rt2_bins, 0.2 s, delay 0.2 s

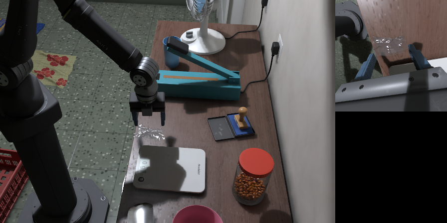R 415 282 881, -2 6 -100, 66 75 3, 80. Camera 1104 -221 1759, -55 46 -70, 64 77 0

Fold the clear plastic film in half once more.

0 128 128 128 127 127 128 71
